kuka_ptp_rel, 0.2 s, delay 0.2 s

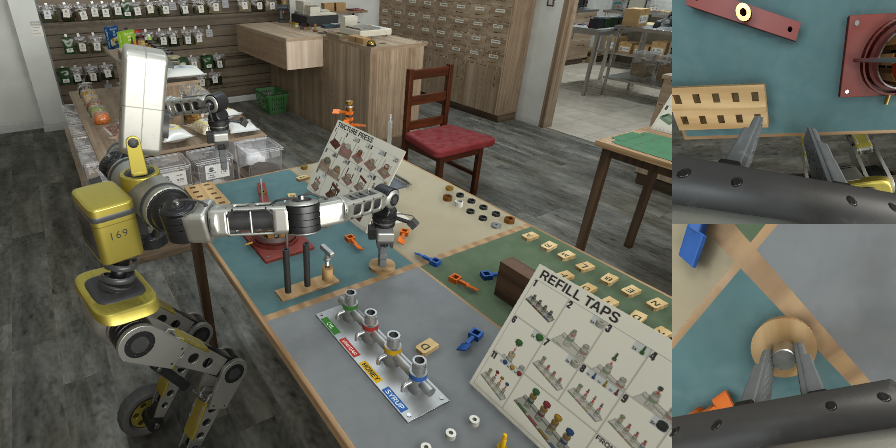R joints 98 47 -109 53 -77 82 -136, 553 -426 30, 0 0 -100, -64 -77 0, 25. L joints 116 47 -90 111 -66 101 -139, 375 174 202, 0 0 -100, -43 -90 0, 50. Torso joints 298. Base. Camera -343 -1265 817, 57 67 -48, 76 -65 0

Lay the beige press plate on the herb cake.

R: PTP_REL {A1 2.19, A2 0.14, A3 0.42, A4 1.14, A5 -0.21, A6 2.28, A7 1.03}
R: GRIP(17.2)
